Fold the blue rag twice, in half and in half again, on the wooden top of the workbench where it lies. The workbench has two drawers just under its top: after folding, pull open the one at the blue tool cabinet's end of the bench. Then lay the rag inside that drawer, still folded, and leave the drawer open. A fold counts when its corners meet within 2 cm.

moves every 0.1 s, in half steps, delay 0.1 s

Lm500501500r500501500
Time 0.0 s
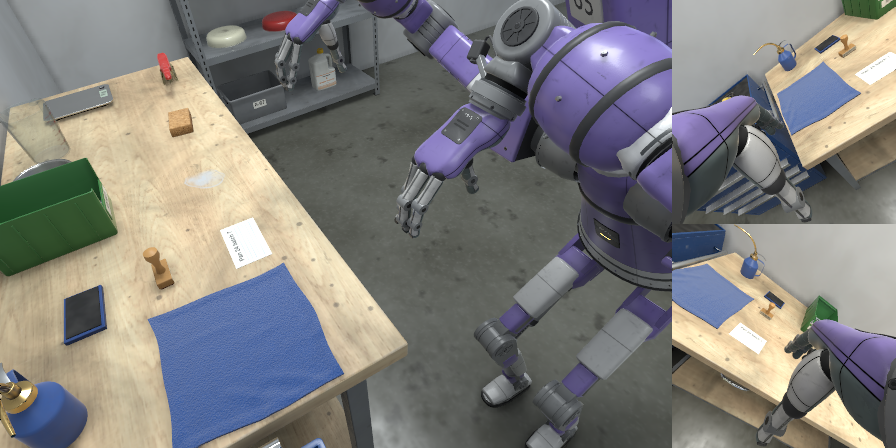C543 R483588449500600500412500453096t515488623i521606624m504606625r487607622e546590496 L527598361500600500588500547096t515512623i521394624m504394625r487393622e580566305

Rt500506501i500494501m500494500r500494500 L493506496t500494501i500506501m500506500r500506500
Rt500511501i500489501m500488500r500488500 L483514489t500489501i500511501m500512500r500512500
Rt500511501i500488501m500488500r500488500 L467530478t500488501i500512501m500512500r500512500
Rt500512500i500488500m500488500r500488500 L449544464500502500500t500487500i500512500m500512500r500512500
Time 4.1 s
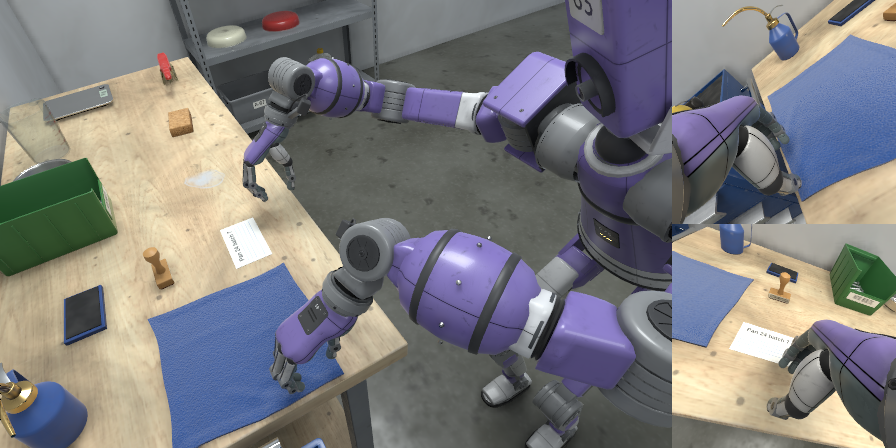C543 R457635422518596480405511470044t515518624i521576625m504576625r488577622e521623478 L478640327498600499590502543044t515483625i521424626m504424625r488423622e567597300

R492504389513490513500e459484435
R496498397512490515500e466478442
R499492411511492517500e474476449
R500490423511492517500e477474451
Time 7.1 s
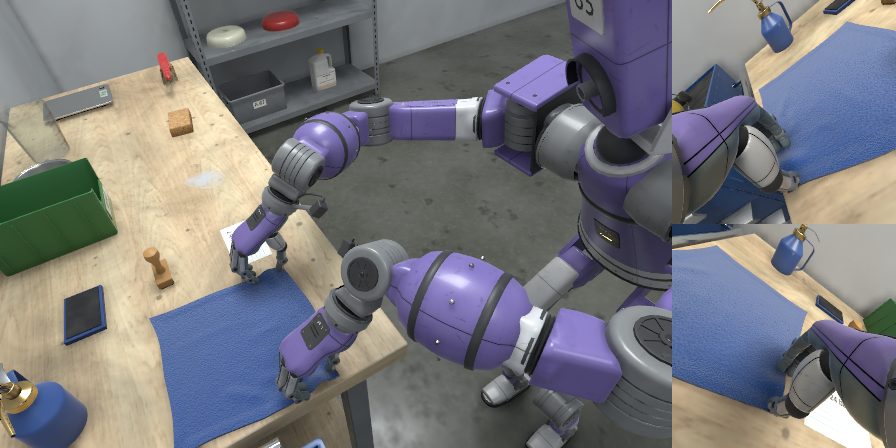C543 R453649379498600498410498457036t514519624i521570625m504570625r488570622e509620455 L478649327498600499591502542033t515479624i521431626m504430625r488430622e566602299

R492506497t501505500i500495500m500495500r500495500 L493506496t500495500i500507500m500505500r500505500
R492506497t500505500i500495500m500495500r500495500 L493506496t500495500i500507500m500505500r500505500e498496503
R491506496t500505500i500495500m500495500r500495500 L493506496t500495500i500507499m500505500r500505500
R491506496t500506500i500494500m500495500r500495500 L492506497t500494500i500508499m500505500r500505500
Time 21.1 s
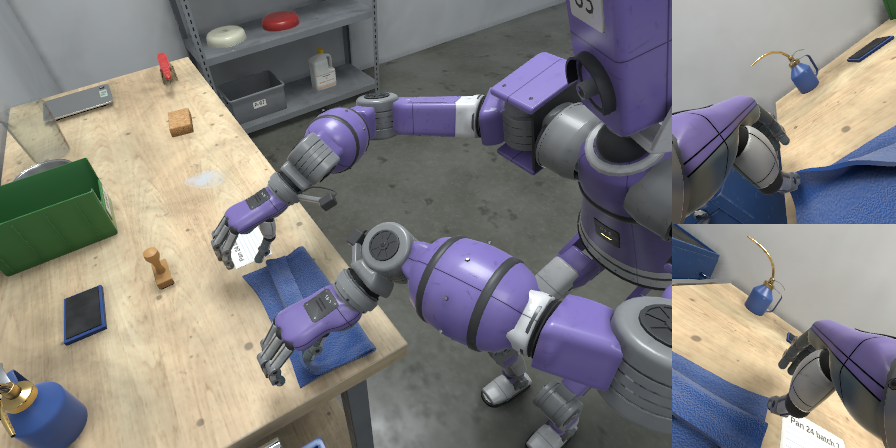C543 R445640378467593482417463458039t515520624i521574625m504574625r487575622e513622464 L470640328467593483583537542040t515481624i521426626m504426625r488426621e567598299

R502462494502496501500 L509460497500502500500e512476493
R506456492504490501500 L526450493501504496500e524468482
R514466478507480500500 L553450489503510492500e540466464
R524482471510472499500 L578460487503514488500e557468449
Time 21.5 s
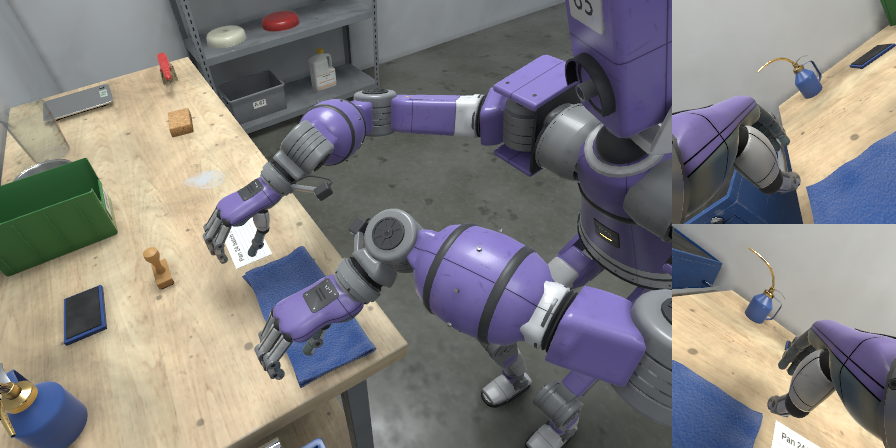C543 R445632377468593482420463453038t515520624i521573625m504574625r487574622e511618462 L474631327468594484585535540038t515480624i521427625m504427625r488426622e569594298

R531492468512468501500 L596464485504516486500
R532496466512464501500 L604466485504516483500
R533498464512464501500 L604468485505516482500
R531498463511464498500 L605468486505518482500
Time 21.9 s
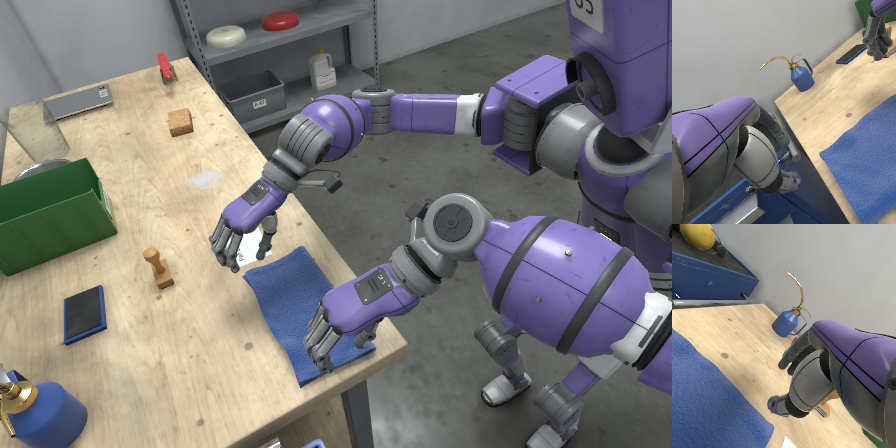C543 R451631370472594483434468432038t515520624i521573625m504574625r487574622e510616460 L494624324476597490592526530038t515480624i521427625m504427625r488426622e583589287

R531496463511464498500 L604470485505518482500e581484460
R533496464512464501500 L606468484505518482500e581484468
R532498466512466501500 L604468485505518482500e579492471
R532498466513466499500 L603470486505516482500e576496476
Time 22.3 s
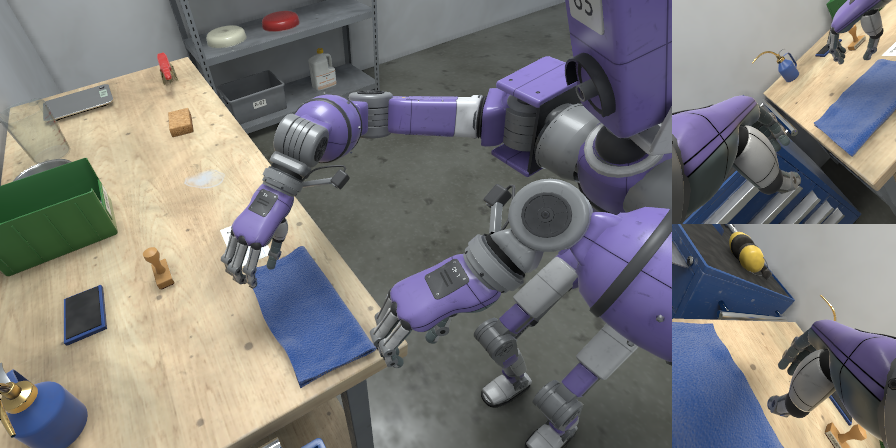C543 R458630362476596485454475415038t515520624i521573625m504574625r487574622e508615455 L516617321486599496597514519038t515480624i521427625m504427625r488426622e600586278

R530500465513464499500 L598472486505516482500e568508478
R531504463513464499500 L593472487504516483500e559518479
R531508463511466498500 L570480489503512488500e545514487
R530510465511466498500 L545488494501508491500e528504494
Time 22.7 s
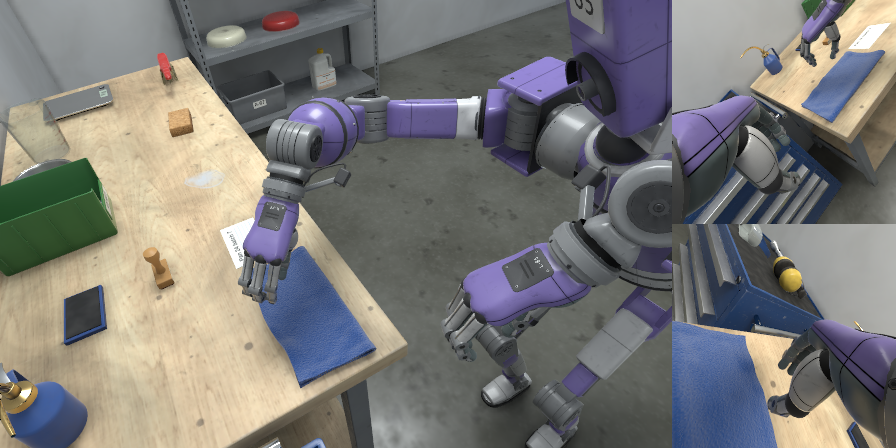C543 R465630355480597488477484404038t515520624i521573625m504574625r487574622e506614448 L536611318496600499600504508038t515480624i521427625m504427625r488426622e615587273

R530510465512464501500 L524492497502504494500e514502497
R530510465512464501500
R531512463513464499500
R530512462513466499500
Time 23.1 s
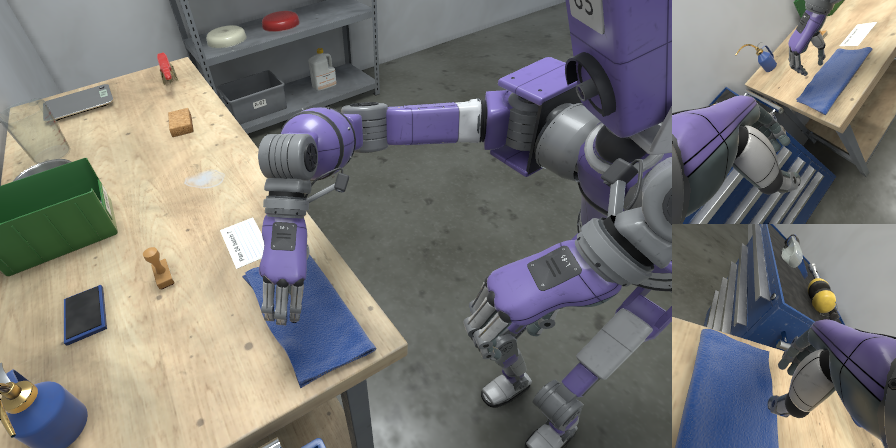C543 R472633347483598492503492400038t515520624i521573625m504574625r487574622e505613439 L541610317500600500600500506038t515480624i521427625m504427625r488426622e619588272

R533512462513466499500
R531512463512466501500
R531512463512464501500
R529512467512466501500
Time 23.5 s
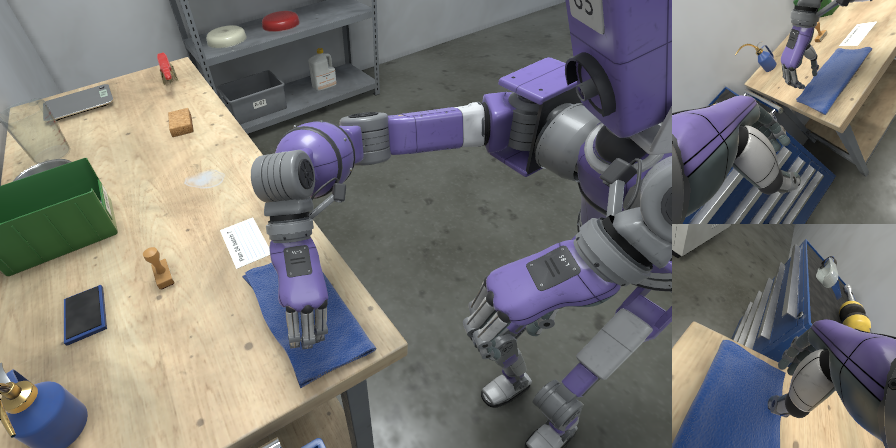C543 R478635340485599496525500403038t515520624i521573625m504574625r487574622e505612427 L541610317500600500600500506038t515480624i521427625m504427625r488426622e619588272

R522508474510474499500
R515506481506482499500
R508504491503492499500
R502502497
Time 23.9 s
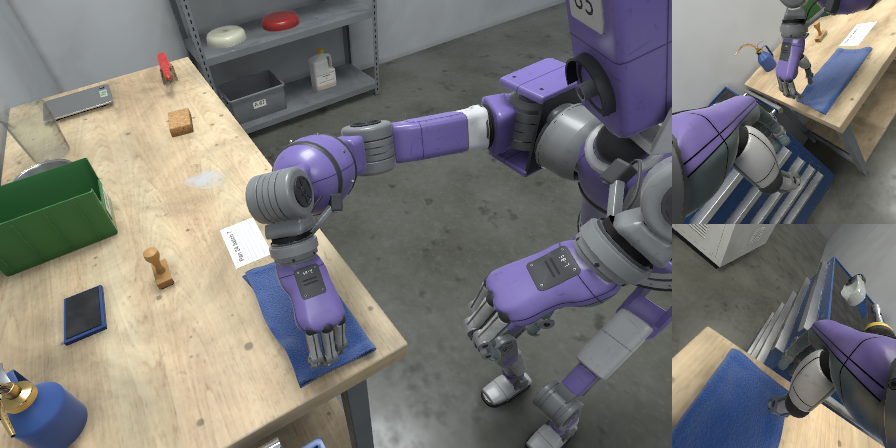C543 R483637335486599500545506411038t515520624i521573625m504574625r487574622e506611417 L541610317500600500600500506038t515480624i521427625m504427625r488426622e619588272

R500500500
hold
R500502500
R504512498503500495500
R506524494507498490500
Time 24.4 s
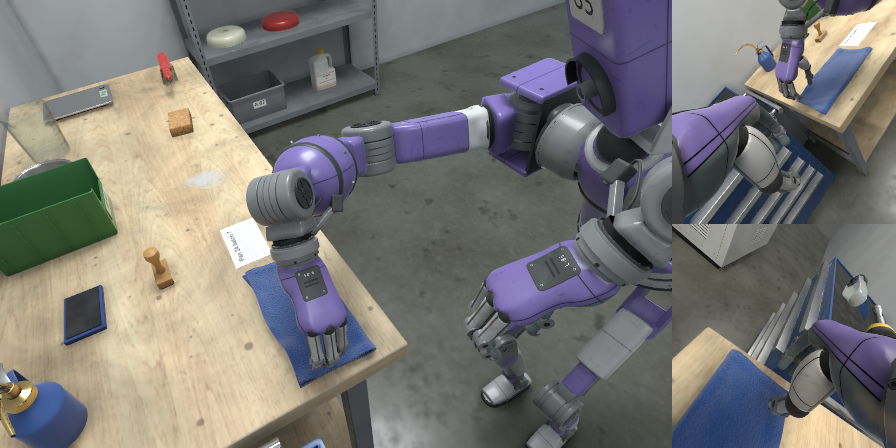C543 R483637334486599500545506411038t515520624i521573625m504574625r487574622e506611417 L541610317500600500600500506038t515480624i521427625m504427625r488426622e619588272

R509536494509496487500
R512542493507496486500
R508540496505498489500e503512488
R504532498
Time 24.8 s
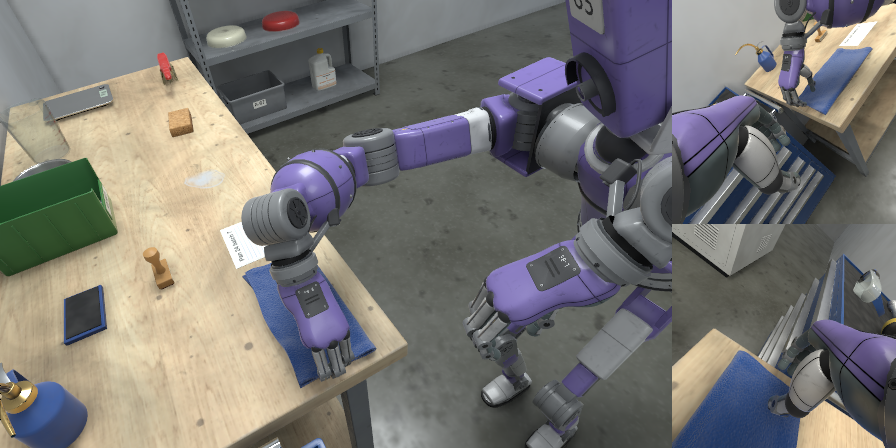C543 R485644333495600505547507412038t515520624i521573625m504574625r487574622e507614412 L541610317500600500600500506038t515480624i521427625m504427625r488426622e619588272

R500522500
R500518500t500503500i500498500m500497500r500497500
R499510502t500505500i500496500m500495500r500495500
Ri500496500m500495500r500495500
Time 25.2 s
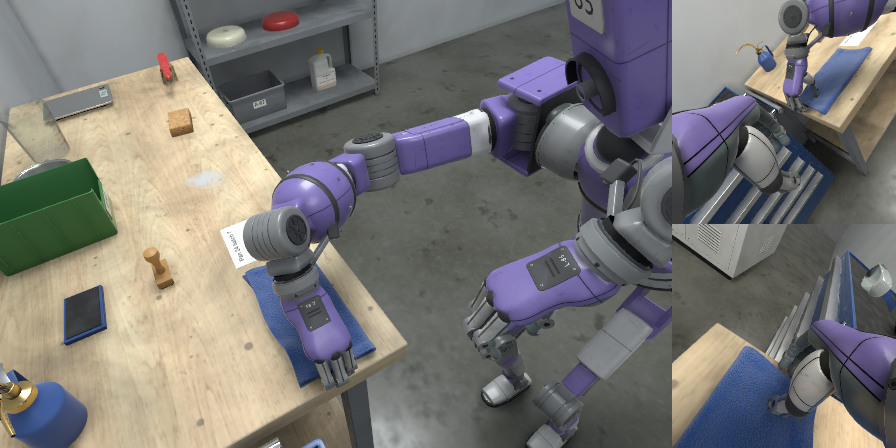C543 R485649333497600506547507412037t515521624i521573625m504573625r487573622e507616412 L541610317500600500600500506038t515480624i521427625m504427625r488426622e619588272

R498504503t500505500i500495500m500495500r500495500
R498504503t500505500i500495500m500495500r500495500
R497504505t500505500i500495500m500495500r500495500
Rt500506500i500495500m500495500r500495500
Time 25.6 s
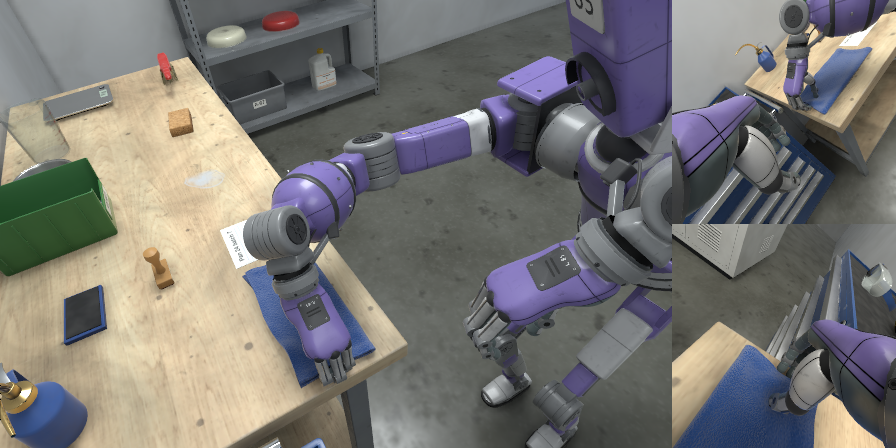C543 R485649334496600506547507412029t515523625i521568625m504567625r487567622e507616413 L541610318500600500600500506038t515480624i521427625m504427625r488426622e619588272

R498506503t500506500i500495500m500495500r500494500
R498506503t500506500i500495500m500495500r500494500
R497506505t500507499i500495500m500494500r500494500
Rt500508499i500495500m500494500r500494500
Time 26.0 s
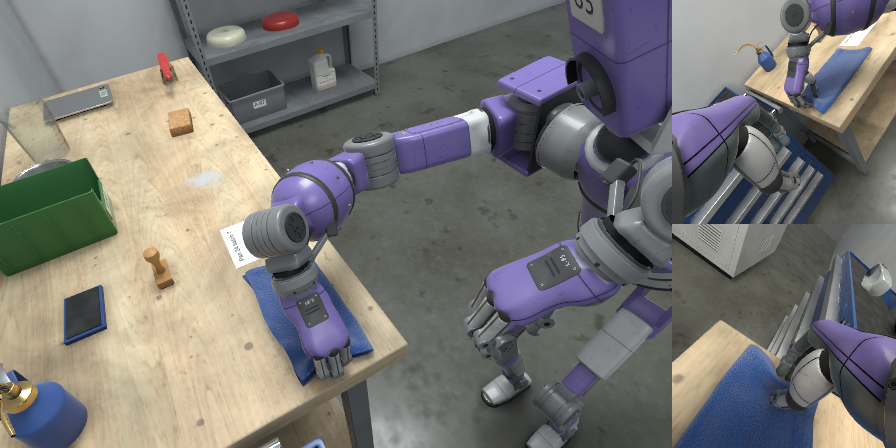C543 R485649335496600506547507412018t515528625i521561625m504560626r487559622e507616413 L541610318500600500600500506038t515480624i521427625m504427625r488426622e619588272

R498506503i500495500m500494500r500494500
R498506503t500502500i500494500m500494500r500494500
R497506505i500494499m500493499r500494500
R497506505i500493499m500492499r500495499
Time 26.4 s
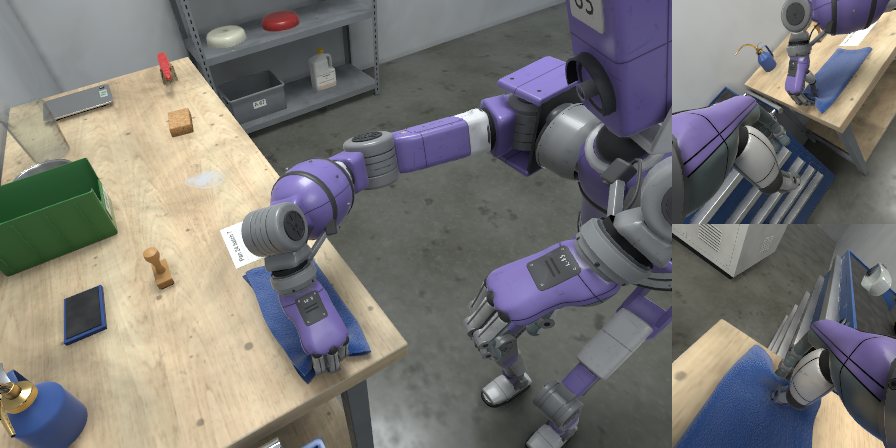C543 R484649335496600506547507412009t515531625i521556626m504555626r487553622e506616414 L541610318500600500600500506038t515480624i521427625m504427625r488426622e619588272

Ri500494499
Ri500494499
Rt502520494i499490496m501493496
R498506503t504535486i498483492m502489494
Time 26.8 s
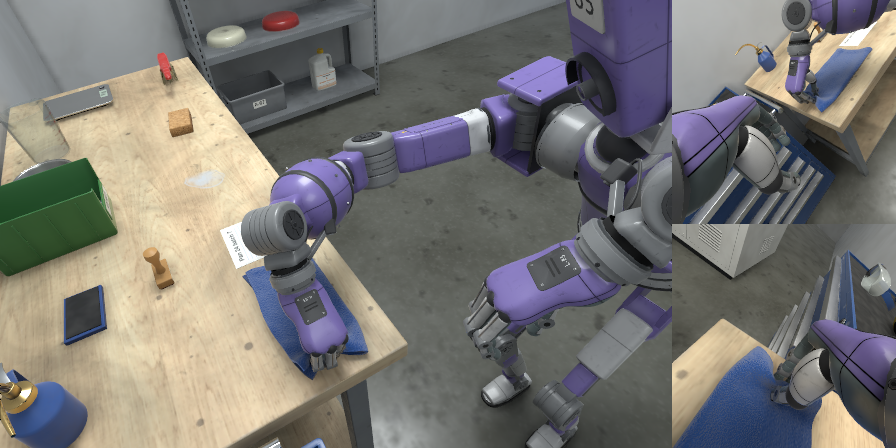C543 R484649336496600506547507412005t515530625i521551626m503549627r487547621e506616414 L541610317500600500600500506038t515480624i521427625m504427625r488426622e619588272

R497498505t506545476i497477487m502486491
R496488507t506543477i497476487
R493476510 L500500500
R494466513t505542477
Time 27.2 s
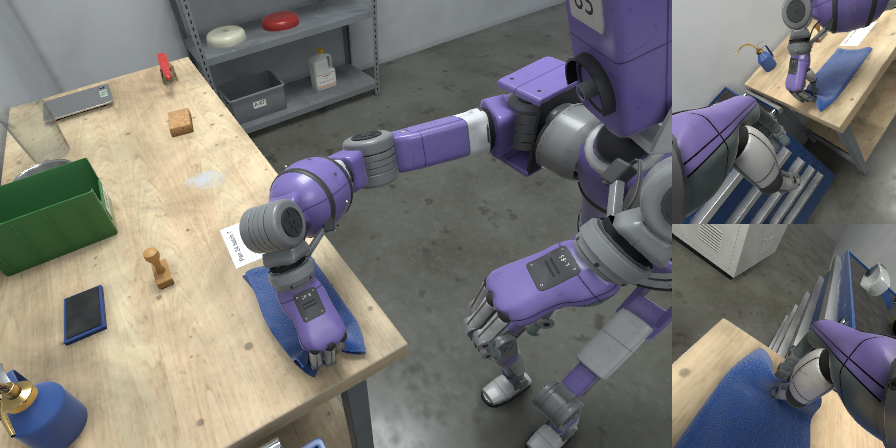C543 R484648337496600506547507412000t516535624i521550626m504548626r487547621e506616415 L541610317500600500600500506038t515480624i521427625m504427625r488426622e619588272

R494466513i497475487
R494474508
R497488505
Rt505542477i497474486
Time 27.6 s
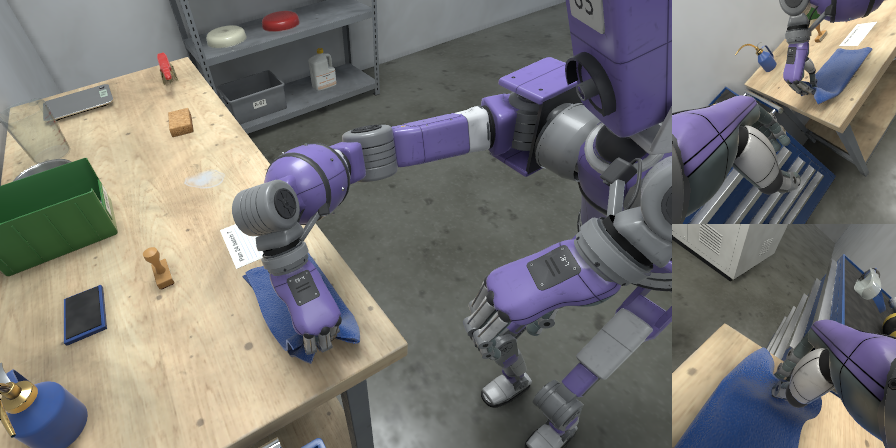C543 R482642339497600506547507412000t516535624i521551626m504548626r487547621e506613415 L541610318500600500600500506038t515480624i521427625m504427625r488426622e619588272

hold
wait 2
R496488507498500499500
R491474518497500498500
R481458536492500494500
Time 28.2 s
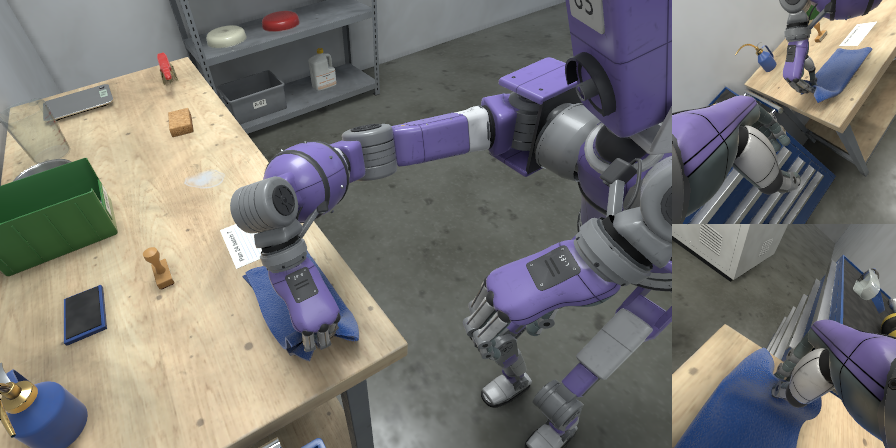C543 R482641340497600506547506412000t516535624i521551626m504548626r487547621e506612416 L541610317500600500600500506038t515480624i521427625m504427625r488426622e619588272

R474446550487500491500
R466444562481500490500e493484543
R463450567477500487500e497490551
R461472573476500486500
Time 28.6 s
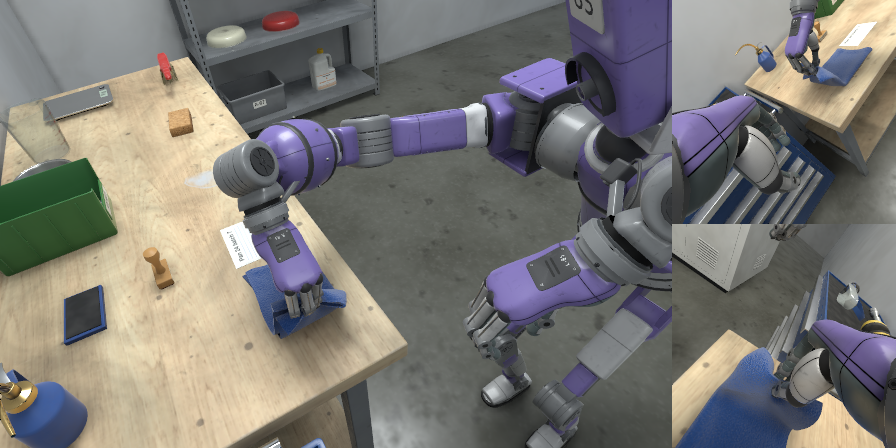C543 R477630349502600496548496412000t516535624i521551626m504548626r487547621e505609422 L541610317500600500600500506038t515480624i521427625m504427625r488426622e619588272

R461498573476500486500
R462526568476500486500
R465542563477500487500
R470546557481500490500
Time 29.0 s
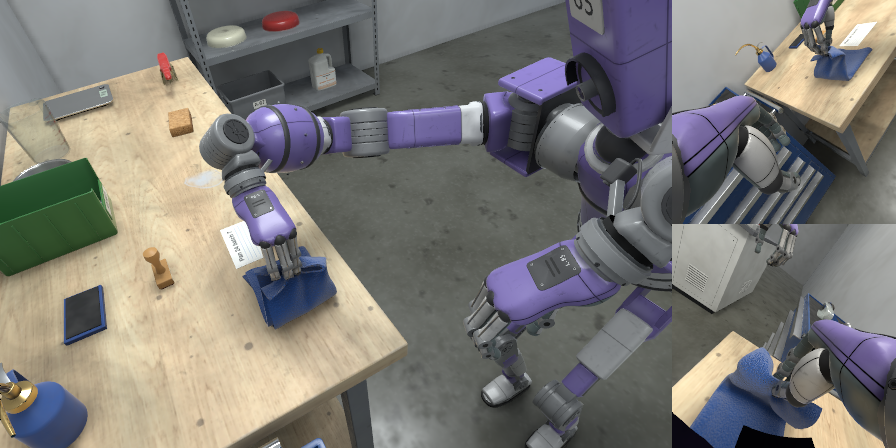C543 R470629363512597478546475415000t516536624i521551626m504548626r487547621e505613433 L541610318500600500600500506038t515480624i521427625m504427625r488426622e619588272

R473544552482500491500
R477540542488500492500
R478540541492500494500
R482534534495500497500
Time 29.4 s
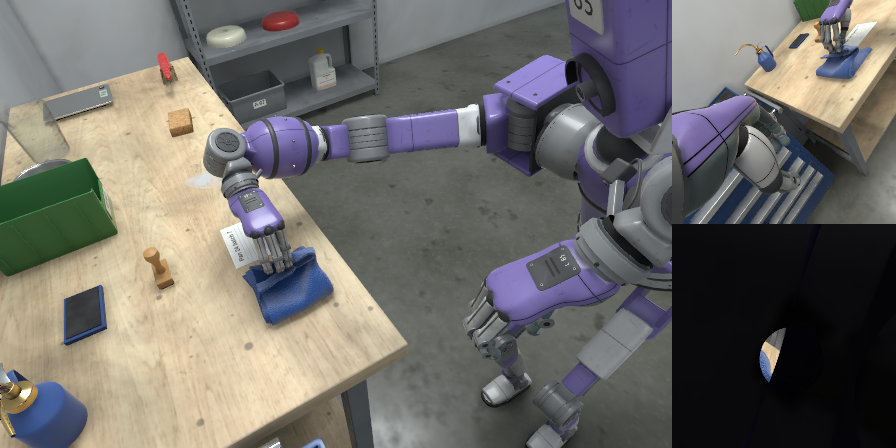C543 R464638373518592466544461419000t516536624i521551626m504549626r487547621e505619437 L541610318500600500600500506038t515480624i521427625m504427625r488426622e619588272

R484528528497500498500
R490518519
R495512511
R497506505
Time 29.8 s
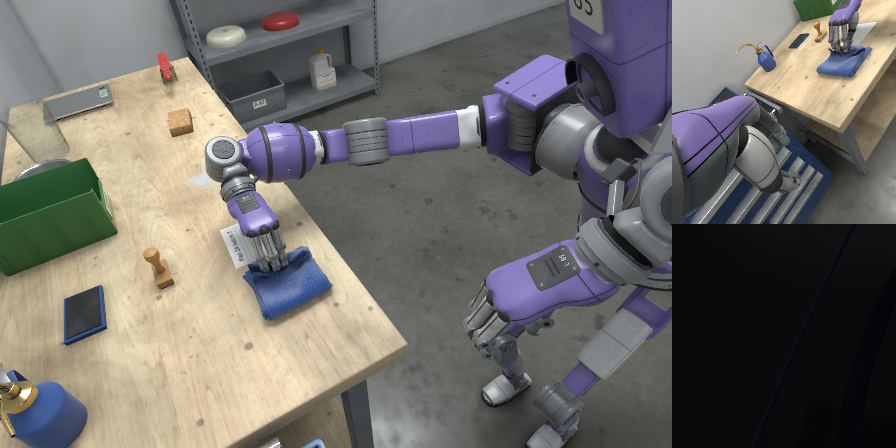C543 R461643379520590462543457420000t516536624i521551626m504549626r487547621e505621437 L541610318500600500600500506038t515480624i521427625m504427625r488426622e619588272

hold
hold
hold
hold
hold
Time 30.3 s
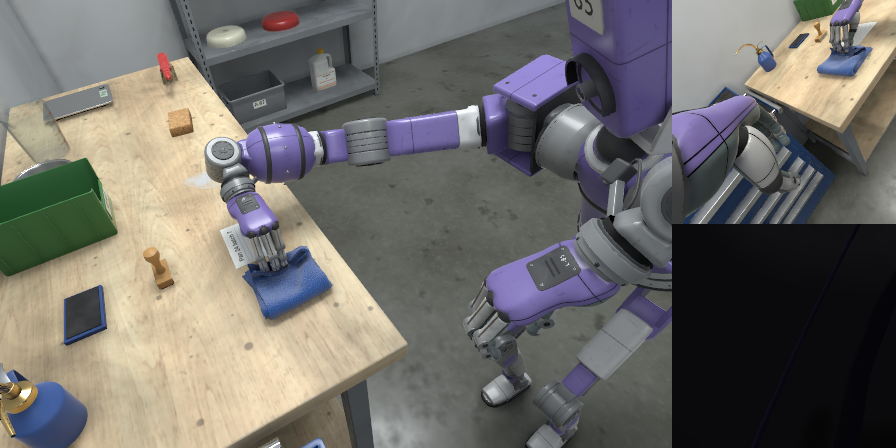C543 R460644380520591463543458420000t516536624i521551626m504549626r487547621e505621437 L541610318500600500600500506038t515480624i521427625m504427625r488426622e619588272

hold
Rt504537481i497478489m501489493r500503501
Rt501516493i499497497m499506498r500509501
R499498502t500489500i500521501m500521500r499523501
Rt499477501i499525500m500528501r499528500
R500500500t500472501i499525498m502522500r501520499
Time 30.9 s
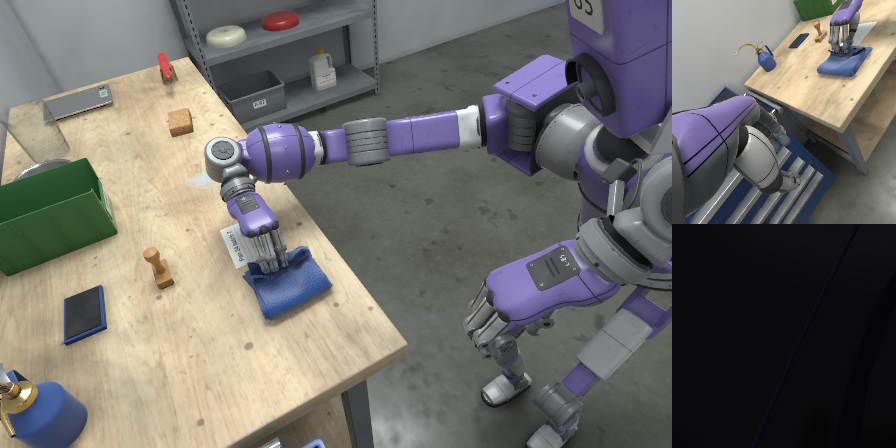C543 R460644380520591463543458420005t515538623i521558626m503557625r487558622e505620437 L541610318500600500600500506038t515480624i521427625m504427625r488426622e619588272

Rt500485500i500512498m502512499r501511499
Rt500496499i500503499m501504499
Rt500501500
hold
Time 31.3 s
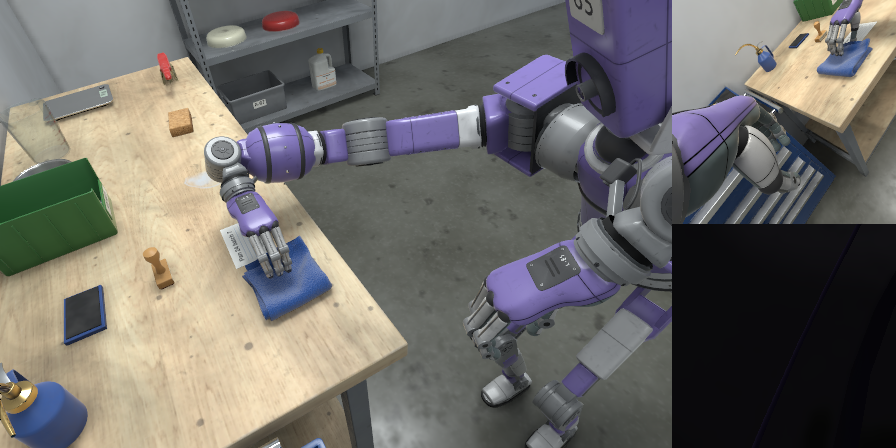C543 R460644380520591463543458420052t515513624i521580625m504579625r487579622e505620436 L541610318500600500600500506038t515480624i521427625m504427625r488426622e619588272

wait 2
R500498500
hold
R500498500
R500498500
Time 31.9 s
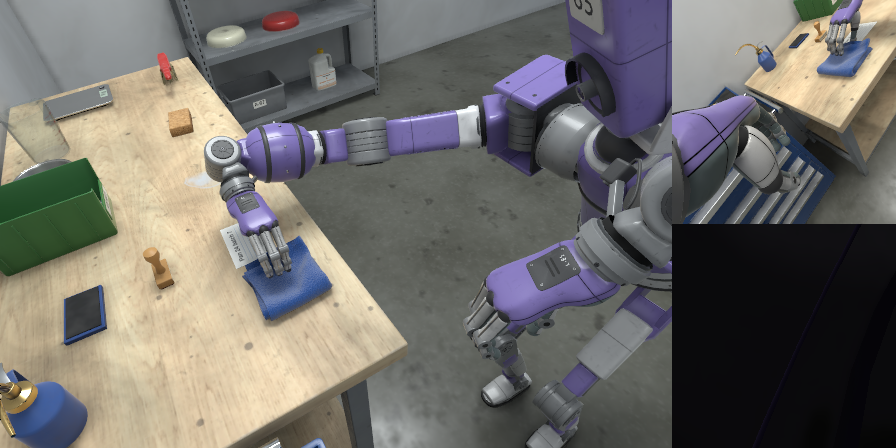C543 R460644380520591463543458420051t515514624i521579625m504579625r487580622e505620436 L541610318500600500600500506038t515480624i521427625m504427625r488426622e619588272

hold
R499494502
R498488506
R495478511
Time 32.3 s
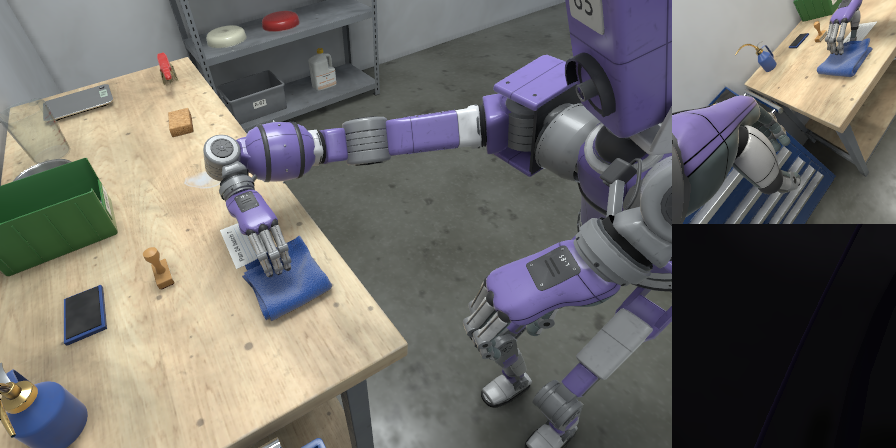C543 R460643380520591463543458420051t515514624i521579625m504579625r487580622e505620436 L541610318500600500600500506038t515480624i521427625m504427625r488426622e619588272

R492466516502500501500
R490458515507500504500
R493460510514500507500
R497464505521500512500
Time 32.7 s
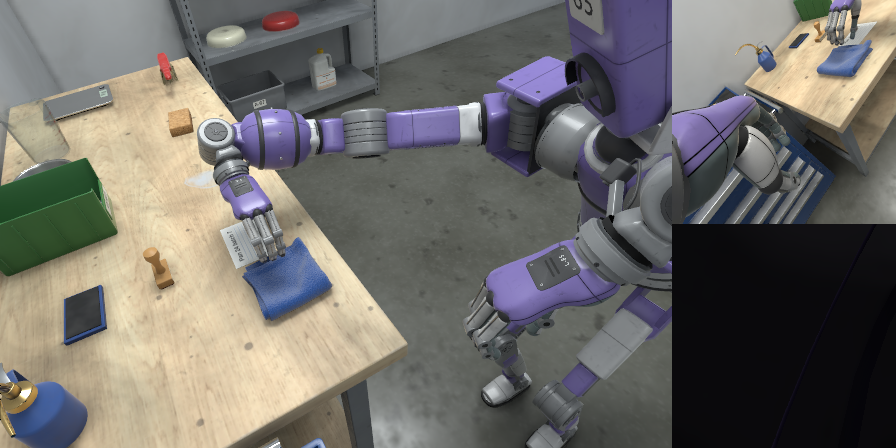C543 R459637383519592464543460419050t515514624i521579625m504579625r487580622e505615435 L541610318500600500600500506038t515480624i521427625m504427625r488426622e619588272

R498468503524500514500
R499476502523500513500
R500482500518500509500
R500490500511500505500
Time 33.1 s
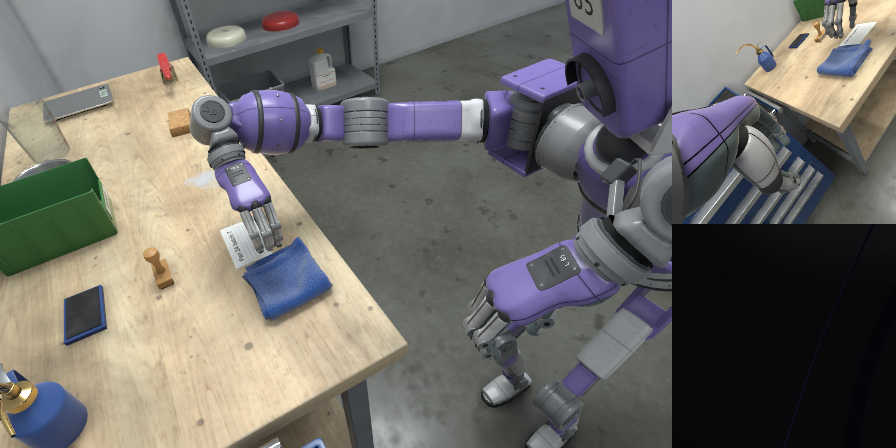C543 R458630385510598481546479414050t515514624i521579625m504579625r487580622e505608434 L541610318500600500600500506038t515480624i521427625m504427625r488426622e619588272

hold
hold
hold
R508508510503502502500e500510533
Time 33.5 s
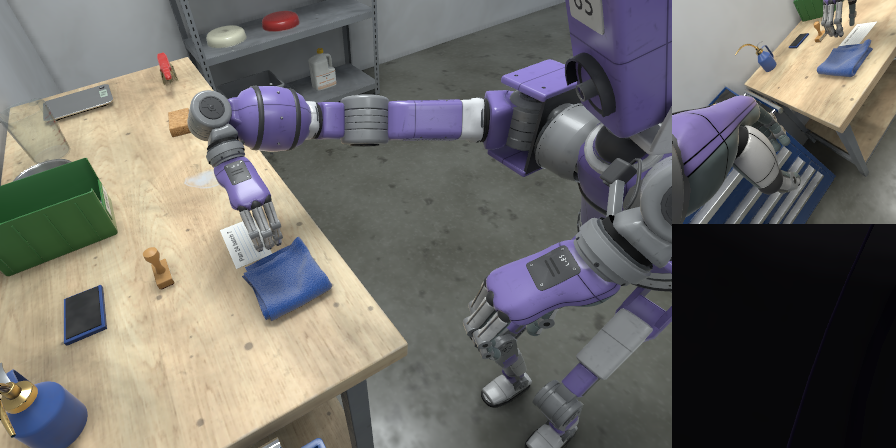C543 R458629385508598485547483413050t515514624i521579625m504579625r487580622e505606433 L541610318500600500600500506038t515480624i521427625m504427625r488426622e619588272

R516516523509506504500e504524563
R524528540514508507500e510534583
R530534546518510509500e516534588
R529538543516508508500e519526577
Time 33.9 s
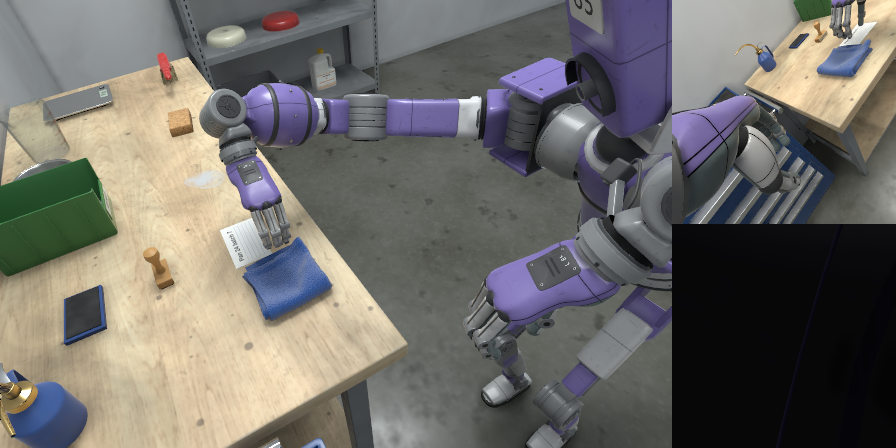C543 R460632390504599491544490411050t515514624i521579625m504579625r487580622e506610444 L541610318500600500600500506038t515480624i521427625m504427625r488426622e619588272

R521538533511506505500
R508536520506504502500
R499536512
R497534508
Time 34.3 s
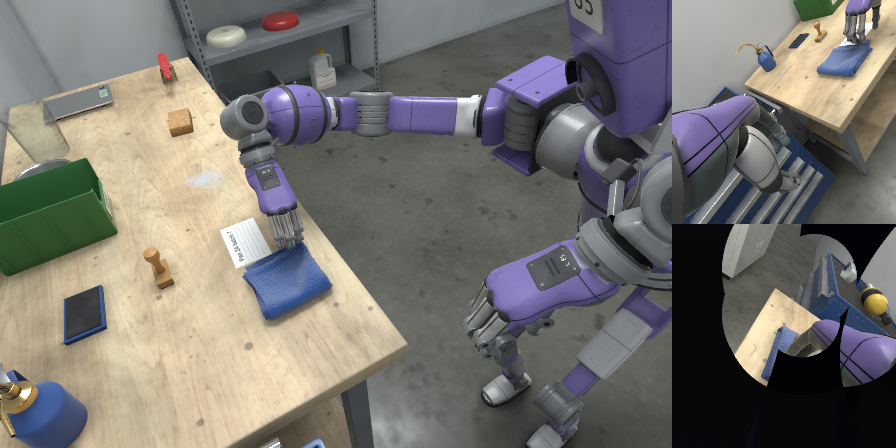C543 R465641397500600500539500408050t515514624i521579625m504579625r487580622e509615456 L541610318500600500600500506038t515480624i521427625m504427625r488426622e619588272

R496528507
R498512506
R499492504
R501468506
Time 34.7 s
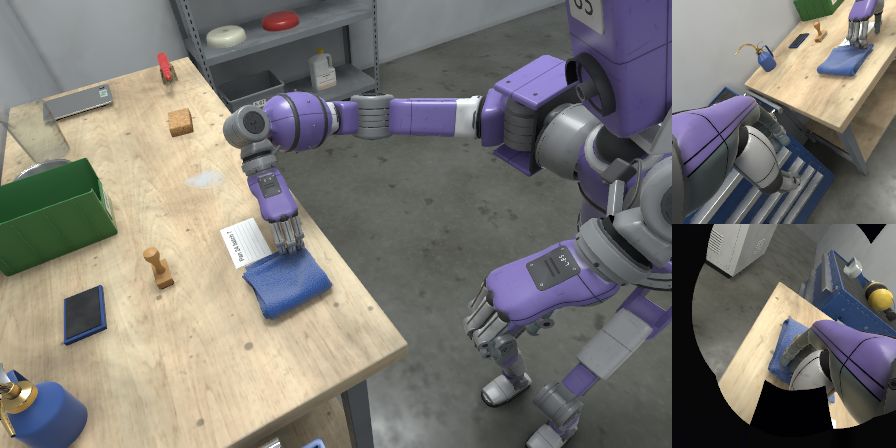C543 R464645399500600500540500408051t515514624i521580625m504579625r487580622e509618457 L541610318500600500600500506038t515480624i521427625m504427625r488426622e619588272

R501454506
R502454504
R503466502
R502482501
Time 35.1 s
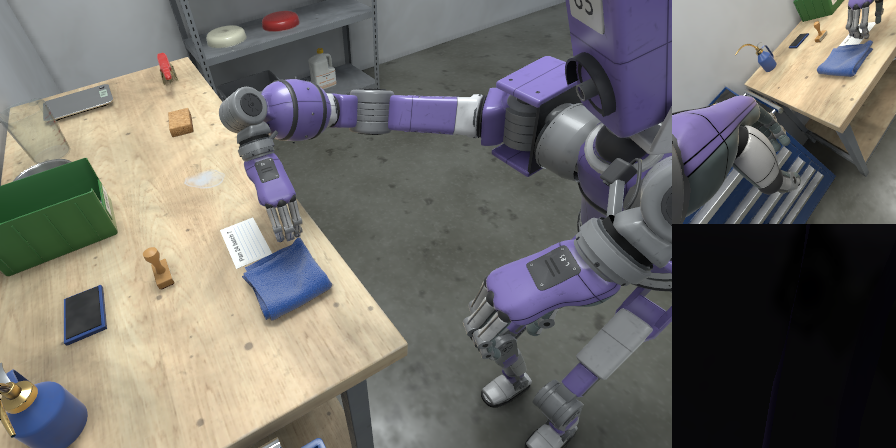C543 R464637400500600500539500408051t515514624i521580625m504579625r487580622e509614457 L541610318500600500600500506038t515480624i521427625m504427625r488426622e619588272

hold
hold
hold
R506496509496504502500t500505500i500496500m500495500r500495500
R515492522492510504500
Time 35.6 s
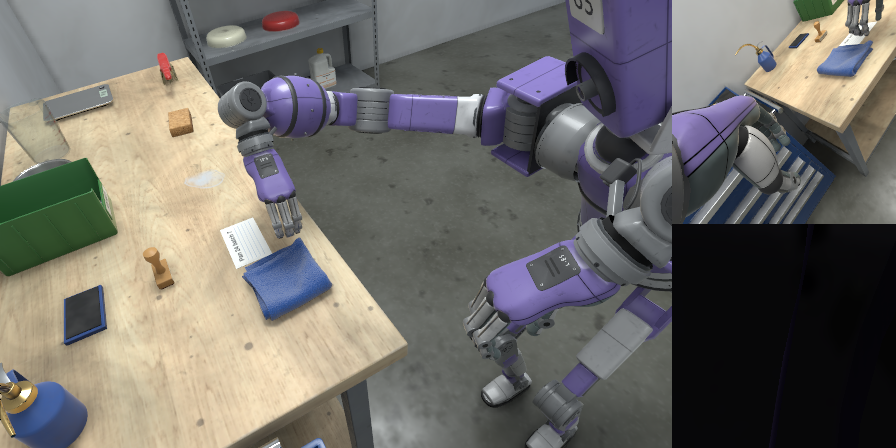C543 R464635400500600500540500408051t515514624i521580625m504579625r487580622e509613456 L541610318500600500600500506038t515480624i521427625m504427625r488426622e619588272

R527486539489518509500t500505500i500496500m500495500r500495500
R536486548485526512500t500504500m500499500e556504604
R545492551485530512500t501516497i500491499m500496499e574496616
R547502548486532510500t500501500i500499500m500499500e583492607
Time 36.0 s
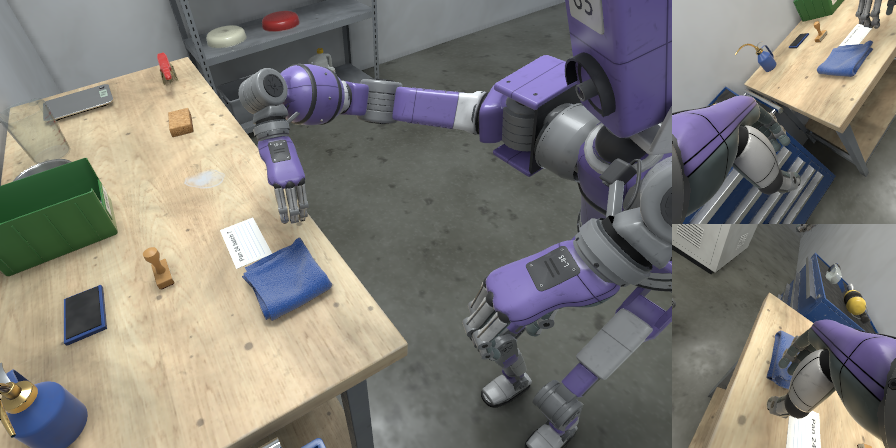C543 R469633406493599493528495404040t515520624i521575625m504574625r487574622e516615471 L541610317500600500600500506038t515480624i521427625m504427625r488426622e619588272

R549514542487534508500i500501501
R545524537490534508500
R541532532490534508500m500501500
R534538528490534508500
